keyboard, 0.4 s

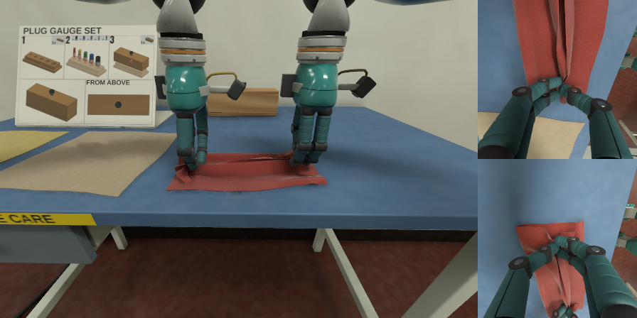R 108 153 291, -1 100 1, -1 1 -100, 0, tips 0 -6 145, 12 4 145, -12 6 146. L -78 156 286, -3 100 1, 0 1 -100, 0, tips 0 11 144, 12 -2 146, -12 -1 146. Base. Head 0 29. Camera 1043, 0 48 88, 100 0 0

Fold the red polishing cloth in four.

R> f4 w2 L> f4 w2
